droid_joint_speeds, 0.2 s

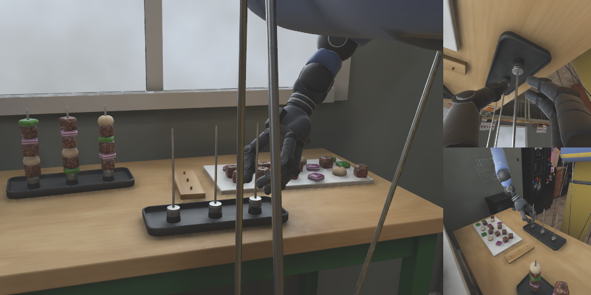R joints 79 43 -124 101 -26 16 -52, 616 -111 85, -17 62 -77, -96 -29 -1, 34, tips 0 -29 177, 15 28 178, -15 27 178. Torso joints 943. Camera -246 346 414, 89 -38 -26, -39 -92 2

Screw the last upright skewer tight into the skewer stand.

[0.01, -0.47, 0.22, -0.37, -1.11, 0.18, -1.21, 0.78, 0.000, 0.000, 0.000, 0.000, 0.000, 0.000, 0.000, 0.000, 0.000, 0.001]
